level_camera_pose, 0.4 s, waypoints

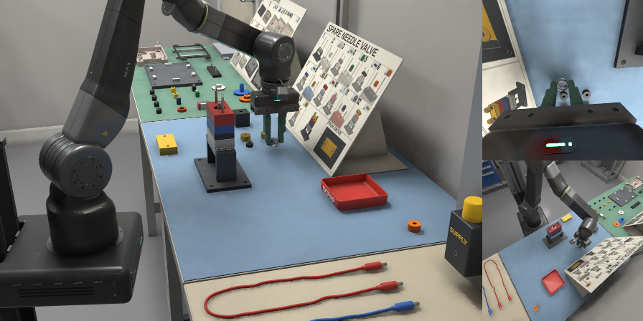R 76 566 1388, 0 100 0, -97 0 -24, 22. Base. Camera 598, -1 41 91, 100 1 0
R519641597500600500403500476022 B500500500

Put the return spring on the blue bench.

R519642597500600500403500475020 B500499500
